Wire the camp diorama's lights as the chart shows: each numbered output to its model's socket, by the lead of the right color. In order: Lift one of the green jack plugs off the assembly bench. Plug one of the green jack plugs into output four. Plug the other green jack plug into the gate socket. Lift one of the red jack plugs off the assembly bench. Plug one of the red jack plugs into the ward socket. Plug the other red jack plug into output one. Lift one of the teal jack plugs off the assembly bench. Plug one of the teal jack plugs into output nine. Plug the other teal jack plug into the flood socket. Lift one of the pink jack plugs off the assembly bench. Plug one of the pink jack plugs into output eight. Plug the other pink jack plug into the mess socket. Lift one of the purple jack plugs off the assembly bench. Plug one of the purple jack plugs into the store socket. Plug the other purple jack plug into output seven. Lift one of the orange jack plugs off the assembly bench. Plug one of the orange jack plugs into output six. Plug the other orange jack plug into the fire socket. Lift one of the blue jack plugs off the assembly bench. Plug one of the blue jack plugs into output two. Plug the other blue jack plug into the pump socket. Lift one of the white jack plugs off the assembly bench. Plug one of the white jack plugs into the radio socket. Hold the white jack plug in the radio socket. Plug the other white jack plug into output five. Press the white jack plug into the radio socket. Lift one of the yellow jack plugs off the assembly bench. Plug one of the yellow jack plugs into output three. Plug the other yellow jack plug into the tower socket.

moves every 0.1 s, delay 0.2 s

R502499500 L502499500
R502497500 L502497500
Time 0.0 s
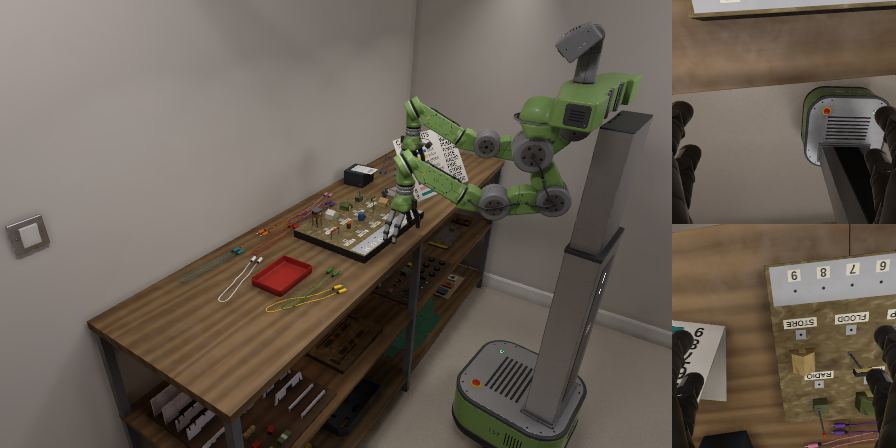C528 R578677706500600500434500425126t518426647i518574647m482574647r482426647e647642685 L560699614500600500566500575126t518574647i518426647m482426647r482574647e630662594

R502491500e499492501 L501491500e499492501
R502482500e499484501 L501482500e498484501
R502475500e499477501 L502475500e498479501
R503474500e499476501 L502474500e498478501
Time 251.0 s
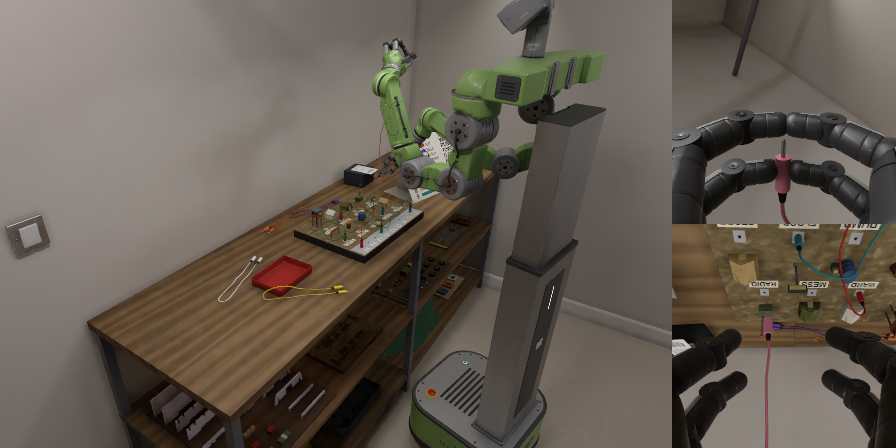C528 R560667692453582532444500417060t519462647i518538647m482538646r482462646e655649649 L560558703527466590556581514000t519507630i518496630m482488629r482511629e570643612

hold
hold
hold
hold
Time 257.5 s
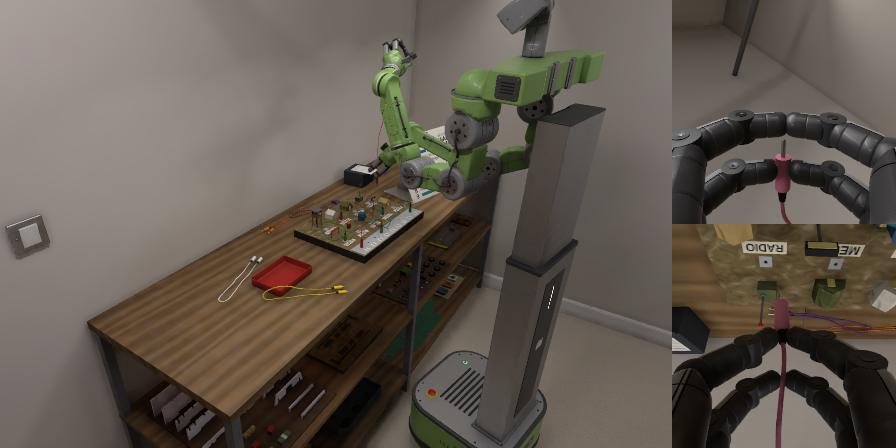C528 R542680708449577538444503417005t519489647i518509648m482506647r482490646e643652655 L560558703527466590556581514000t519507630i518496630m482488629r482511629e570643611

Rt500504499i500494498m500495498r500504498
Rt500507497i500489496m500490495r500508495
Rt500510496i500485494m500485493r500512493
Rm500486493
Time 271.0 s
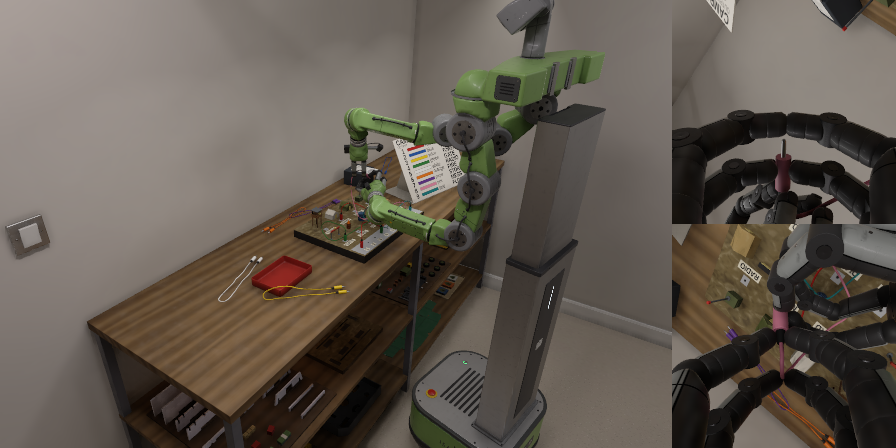C528 R524667675505592539499539408005t518487647i518508647m482507648r482491648e598618647 L535676680493491599423564500000t519507630i518496630m482488629r482511629e602678572

Rt500505498i500493498m500490495r500509495
Rt500508497i500488496m500485493r500514493
Rt500510496i500485494m500482491r500517491
hold
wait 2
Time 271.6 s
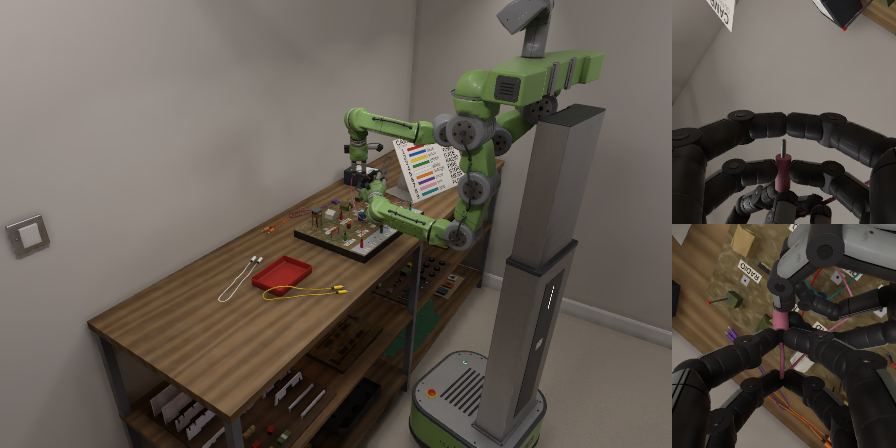C528 R524667675505592539499539408001t518489646i518507646m482504648r482493648e598618647 L535676680493491599423564500000t519507630i518496630m482488629r482511629e602678572

Li500511493
L502499499t500501500i500502499m500502500r500498500
Lt500518507i500483506m500486507r500514507
L502500498t500528508i500470508m500476508r500524508
L503501494t500525507i500468507m500475508r500525508
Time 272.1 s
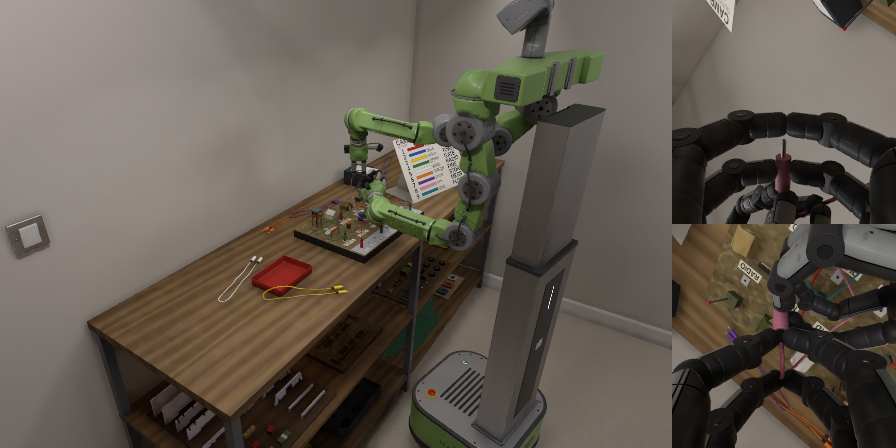C528 R524667675505592539499539408001t518489646i518507646m482504647r482493648e598618647 L535676680493491599423564500000t519507630i518496630m482488629r482512629e602678572

L503502489t500516503i500478504
L504502486i500490501
R502499500 L504501483t500503500
L503503475
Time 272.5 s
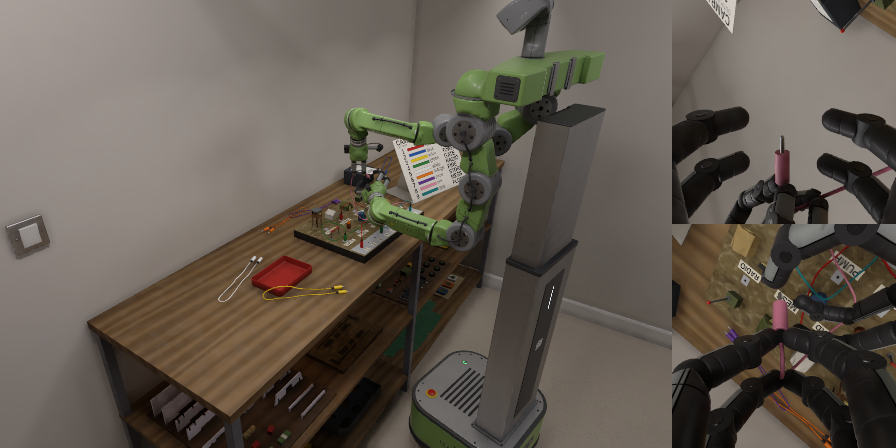C528 R524667675505592539499539408001t518489646i518507646m482504647r482493648e598618647 L535677677493492599423564500053t519535638i518466638m482465638r482535638e604678571

R501499504500501501500 L499506469m500499500
R500499523499504506500 L486512470497498497500
R498499541497507512500 L472517477494496495500
R496501543495510517500 L461519485493495493500
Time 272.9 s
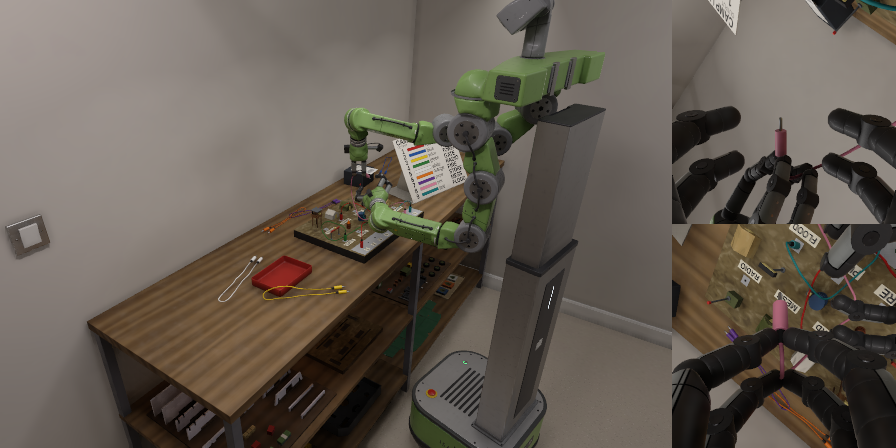C528 R524667676505592539498539408001t518489646i518507646m482504647r482493648e598618648 L536679667492492599423564499059t519537638i518462639m482463639r482537638e609677570

R495504533493512519500 L454518490492495493500
R495510520492513520500 L451512490492494494500
R494516510492513520500 L451505488493494494500
R496525506493513520500 L452497487493495495500
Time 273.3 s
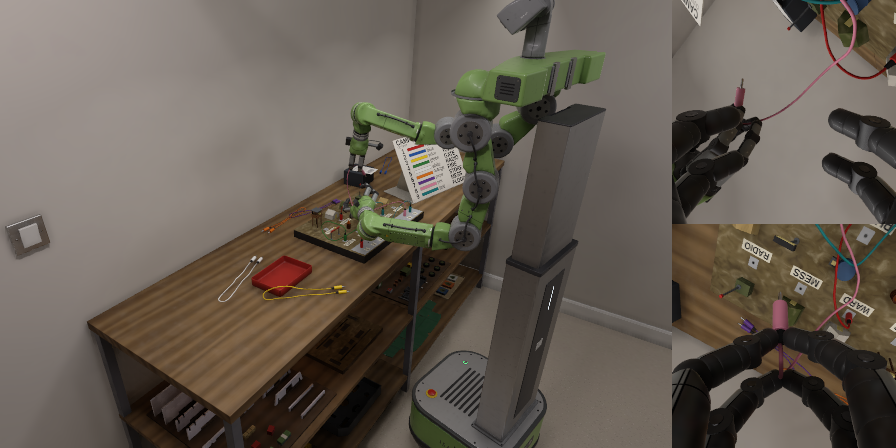C528 R521668692489594532478529407001t518489646i518507646m482504647r482493647e602623657 L520687659486502599430570489059t519538638i518462639m482462638r482537638e602678574

R499533508494514520500 L452490487493495496500
R504541513498513520500 L453483487493495497500
R508546516501512518500 L456477488493496498500
R508549512502507512500 L458470490493496500500
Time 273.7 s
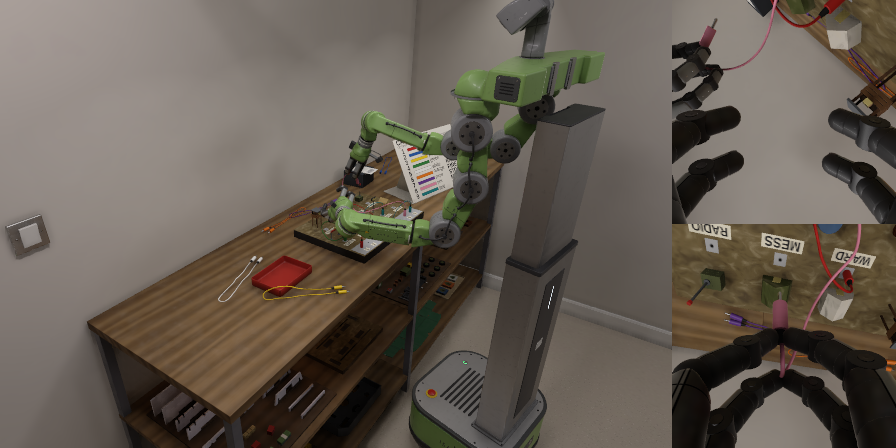C528 R518679695468591526453509412001t518489646i518507646m482504647r482493647e611636660 L498687653480513597437574477059t519538638i518462639m482462638r482537638e587677577

R506547507502503506500 L461465491493497501500
R504535503 L465460491494497501500
R503523500 L469456492494498502500
R502511499 L475453495494498503500
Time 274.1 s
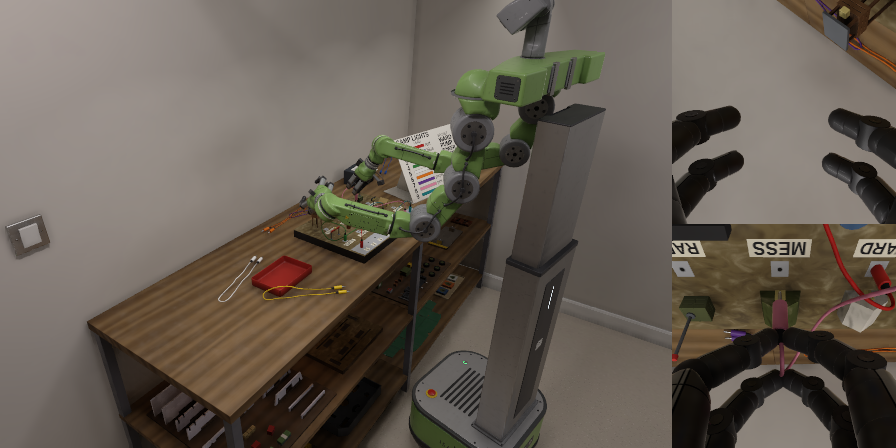C528 R520699701456584532442501418001t518489646i518507646m482504647r482493647e621650659 L479675649475522594439572467059t519538638i518462639m482462638r482537638e571672579

L480450497494498504500
R502499500 L486448500494499505500
L489445502494499505500
L494445503494499505500
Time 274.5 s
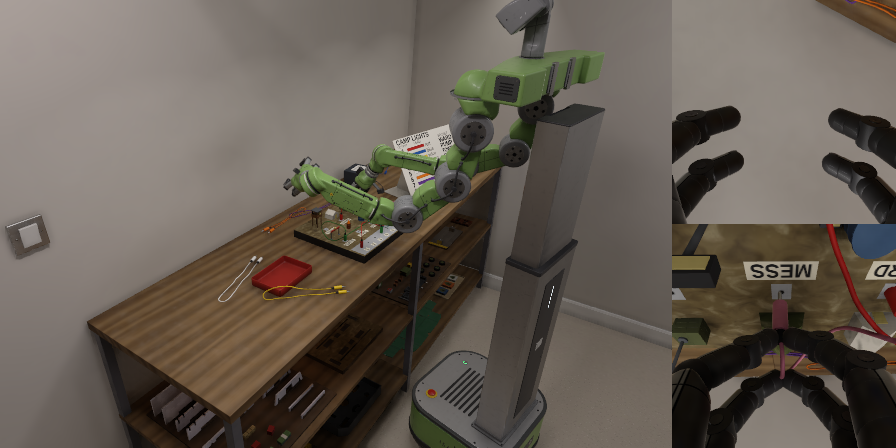C528 R520705701455583532442501418001t518489646i518507646m482504647r482493647e622652658 L467656646472529591437567459059t519538638i518462639m482462638r482537638e557664580

L500446504494499506500
L505446506494500507500
L509446508494500507500
L513447510494499507500
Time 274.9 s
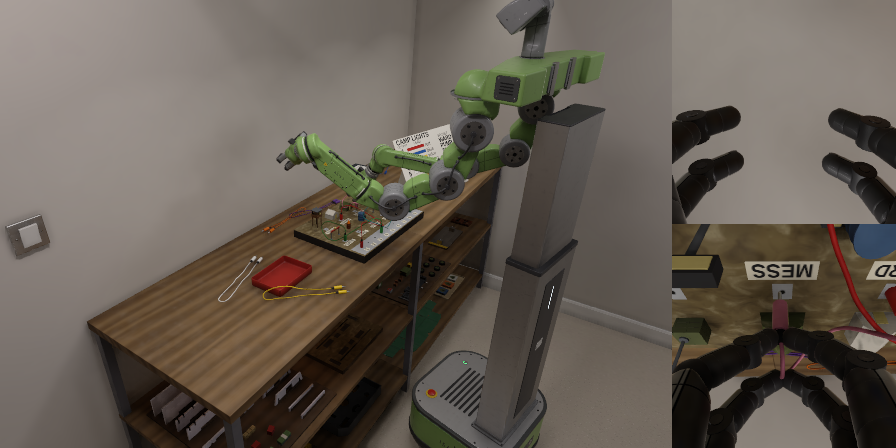C528 R520705701455583532442501418001t518489646i518507646m482504647r482493647e622652658 L463634647468535588433558453059t519538638i518462639m482462638r482537638e547654582

L518448511494499507500
L523451512493499507500
L527453513493498507500
L532457514493497507500
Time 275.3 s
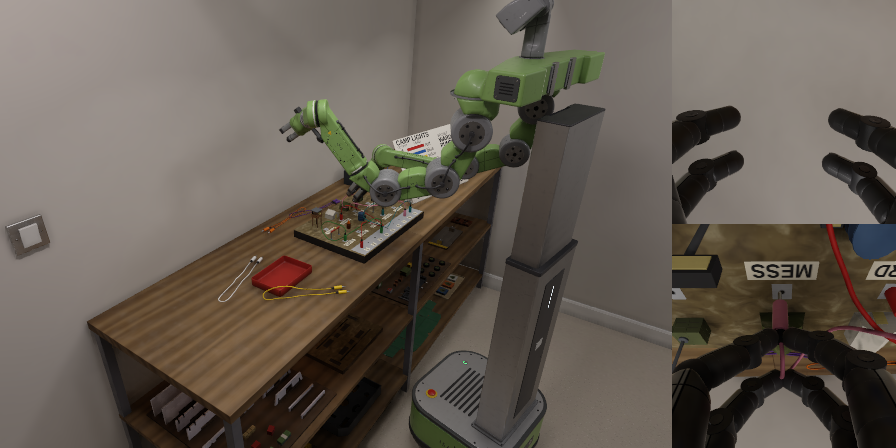C528 R520705701455583532442501418001t518489646i518507646m482504647r482493647e622652658 L467611651463539584428546447059t519538638i518462639m482462638r482537638e542644587

L537461514493497507500
L543470515492496507500
L547480515491494506500
L550497513488493503500
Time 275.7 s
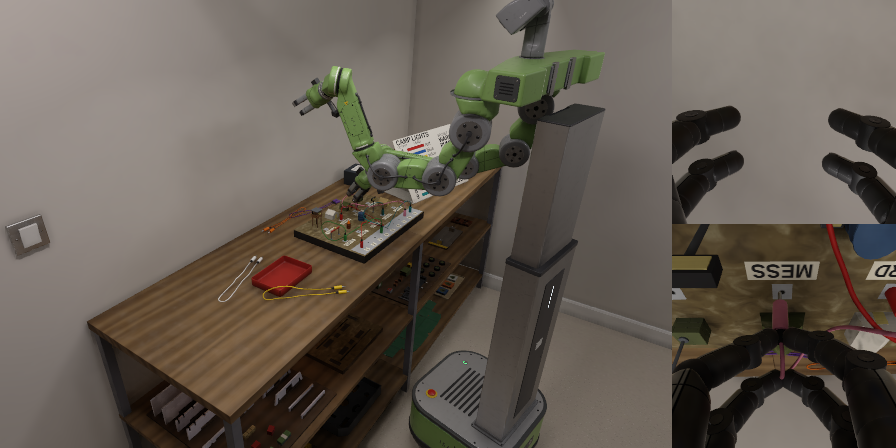C528 R520705701455583532442501418001t518489646i518507646m482504647r482493647e622652658 L480593657456543578427533440059t519538638i518462639m482462638r482537638e542634595

L549513510486492500500
L543528505484492498500
Re499500501 L536538501483492496500e544506506
L530544498482493496500
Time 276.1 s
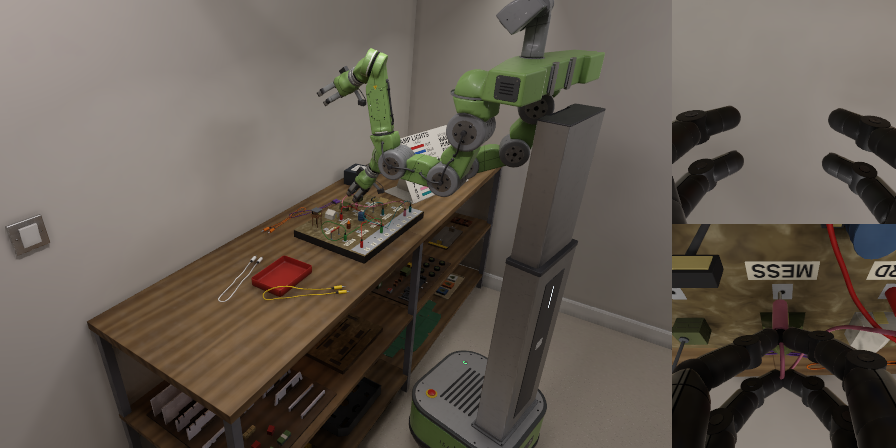C528 R520705701455583532442501418001t518489646i518507646m482504647r482493647e622652658 L500592662446553565432518429059t519538638i518462639m482462638r482537638e554632607

L525543495483494496500
L515528496489497497500
L506511499
hold
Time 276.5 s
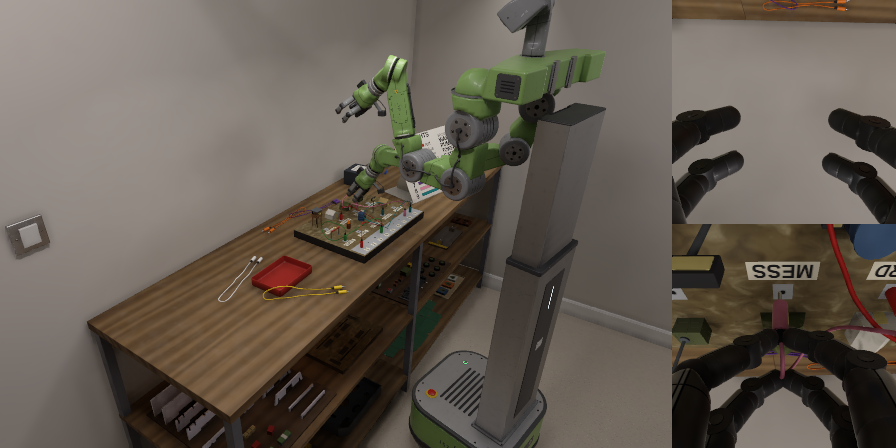C528 R520705701455583532442501418001t518489646i518507646m482504647r482493647e622652658 L513609660442568544441502419059t519538638i518462639m482462638r482537638e570636608

hold
hold
hold
hold
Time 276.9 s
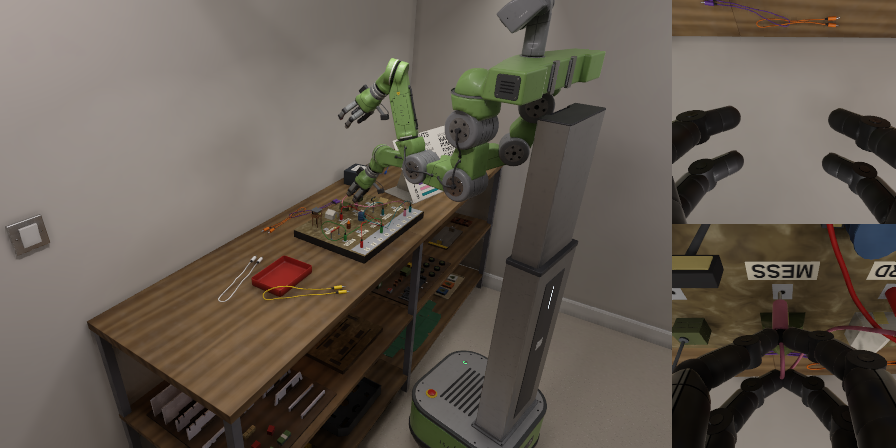C528 R520705701455583532442501418001t518489646i518507646m482504647r482493647e622652658 L514612660443571541441500419059t519538638i518462639m482462638r482537638e572636608

R502498499
hold
hold
hold
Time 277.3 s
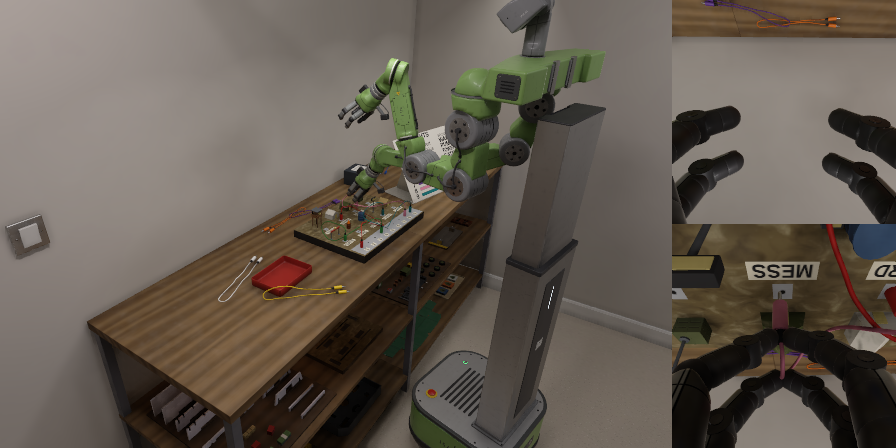C528 R520705701455583532442501418001t518489646i518507646m482504647r482493647e622652658 L514612660443571542441500419059t519538638i518462639m482462638r482537638e572636608

R501500500501501504500
R500501499502502507500
R501503499502502505500
R501503499
R499504501
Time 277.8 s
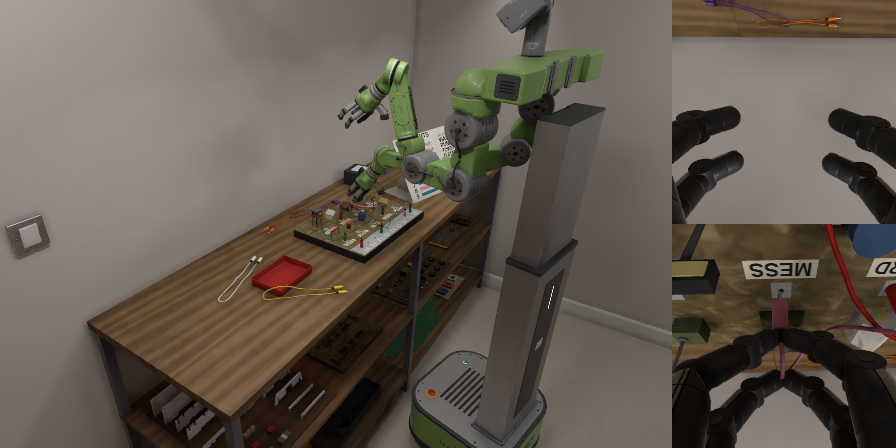C528 R520705701452581534441499419001t518489646i518507646m482504647r482493647e624654657 L514612660443571542441500419059t519538638i518462639m482462638r482537638e572636608

R497504502
R499505502
R501505500
hold
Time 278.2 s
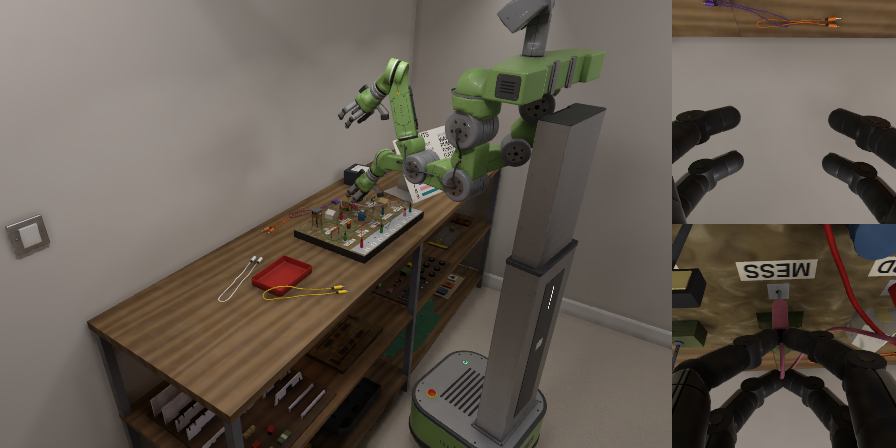C528 R519707701451580535441499420001t518489646i518507646m482504647r482493647e624655657 L514612660443571542441500419059t519538638i518462639m482462638r482537638e572636608

hold
hold
hold
R502503500
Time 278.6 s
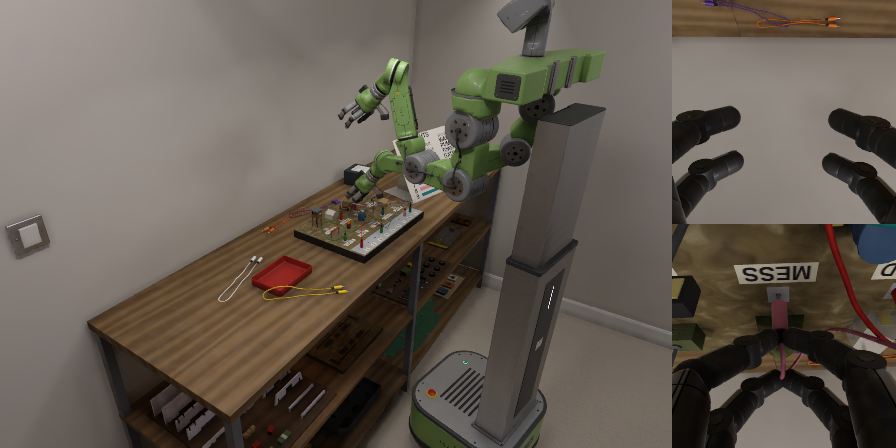C528 R519708701451580535440499420001t518489646i518507646m482504647r482493647e624655657 L514612660443571542441500419059t519538638i518462639m482462638r482537638e572636608

R502505501 Le505494495
R503508500 Le505494495
R502508499e500502500 Le504496495
R502510499e499505501
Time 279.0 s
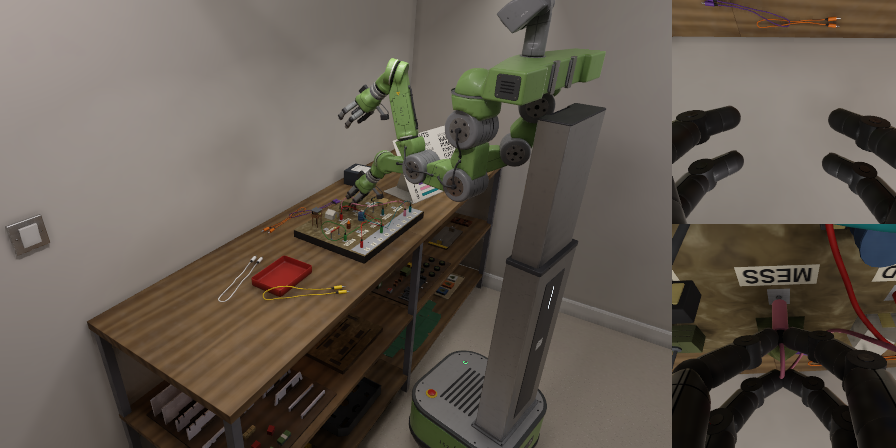C528 R519709702451580535441499420001t518489646i518507646m482504647r482493647e624655658 L514612660443571542441500419059t519538638i518462639m482462638r482537638e572636607

R502511499e499504501
hold
R502509500
hold
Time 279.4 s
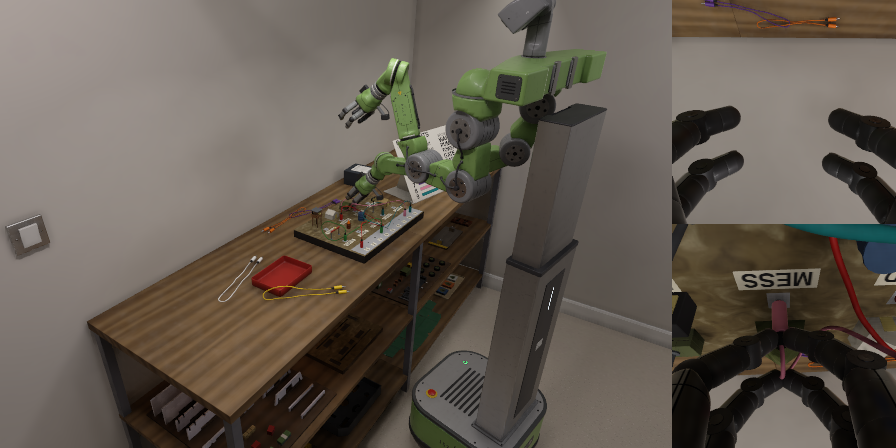C528 R519710701450579536440499420001t518489646i518507646m482504647r482493647e623656658 L514612660443571542441500419059t519538638i518462639m482462638r482537638e573635606

hold
R502504500t501508497i500488495m500485492r500515493
R503502500t501497500i500501499m500499498r500501498
R503500499t500477503i500527503m500527502r500475502
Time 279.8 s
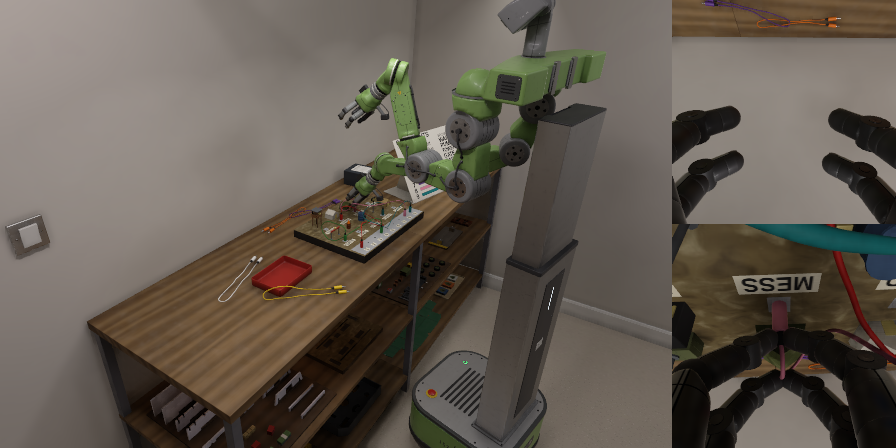C528 R519711701451579535441499420001t518489646i518507646m482504647r482493647e623656658 L514612660443571542441500419059t519538638i518462639m482462638r482537638e573635606

R504497498t500462501i500539502m500543500r500456500
R505491497i500543500m500542499r500457499
R507486495t500477498i500528498m500530497
R510484494i500514498r500488498
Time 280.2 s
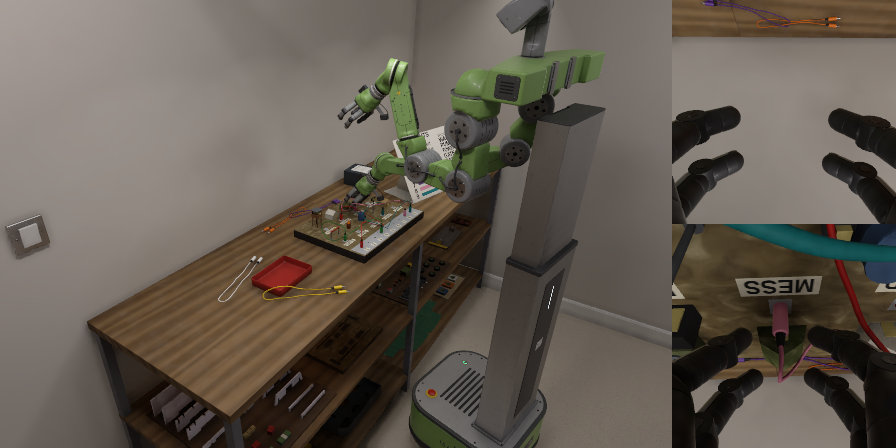C528 R520710701451580535441499420055t518462649i518533649m482532649r482466649e624656657 L514612660443571541441500419059t519538638i518462639m482462638r482537638e573635606

R511482493
R511480493m500502500
R511476493
R510467494
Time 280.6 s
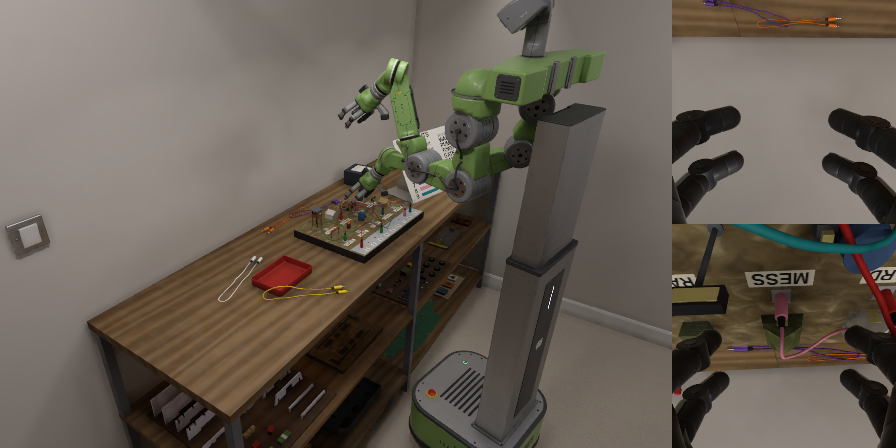C528 R524703698451580535441499420089t518447647i518552647m482553646r482447647e628657656 L514612660443571542441500419059t519538638i518462639m482462638r482537638e573635606

R512460495
R522462501499501499500
R535470508498501499500
R545482514498501498500
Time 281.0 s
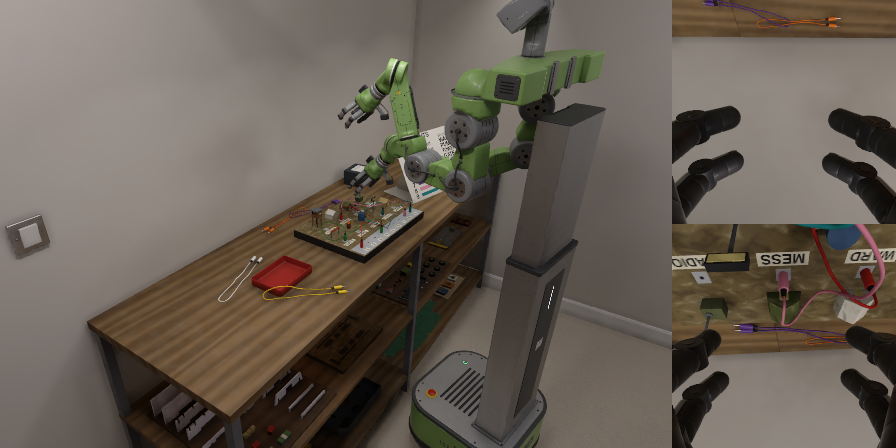C528 R528689696451579535440499420090t518447647i518553647m482553647r482447647e632656654 L514612660443571542441500419059t519538638i518462639m482462638r482537638e573635606

R552491517
R554494516499500499500
R555494512499500499500
R555492507499500498500
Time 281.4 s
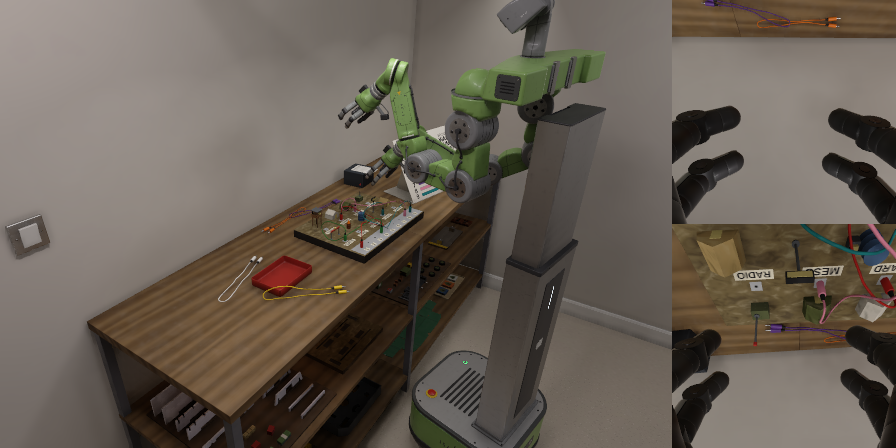C528 R548682702452581534440498420090t518447647i518553647m482553647r482447647e643657654 L514612660443571542441500419059t519538638i518462639m482462638r482537638e573635606

R555490503500500498500
R554487500501499498500
R551487497
R532491497501499499500
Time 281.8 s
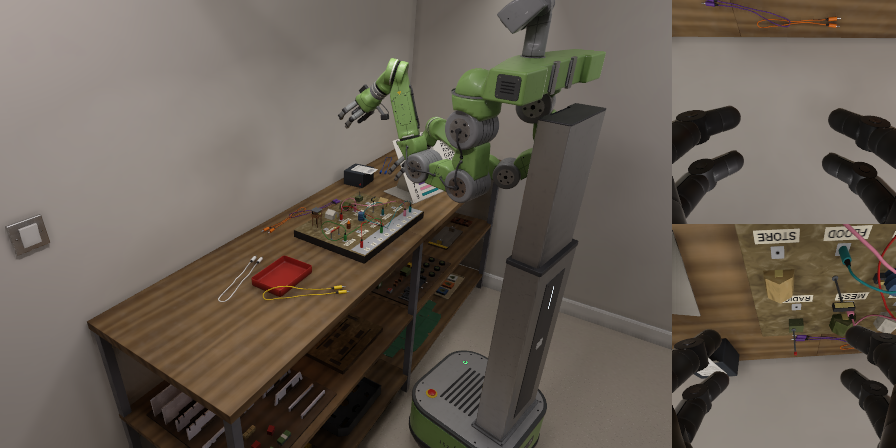C528 R571678705453582533440498420090t518447647i518553647m482553647r482447647e659659650 L514612660443571542441500419059t519538638i518462639m482462638r482537638e573635606

R512497499
hold
hold
hold
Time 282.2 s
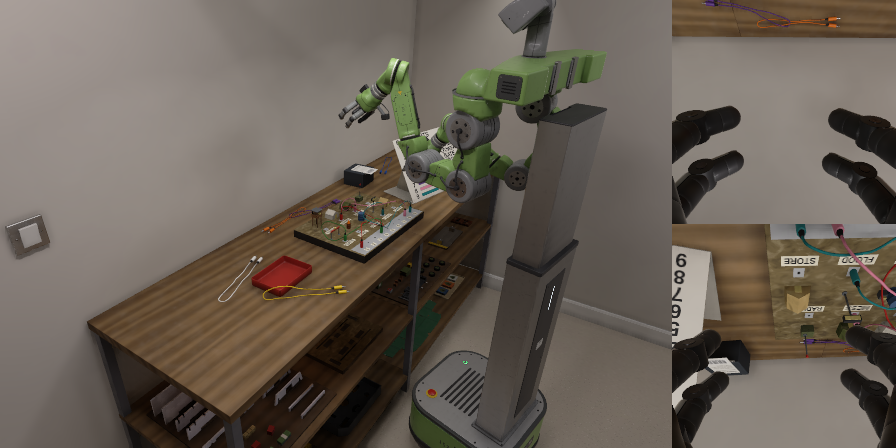C528 R582674704453582534441500419090t518447647i518553647m482553647r482447647e668658645 L514612660443571542441500419059t519538638i518462639m482462638r482537638e573635606

hold
hold
R502500498
R501500499
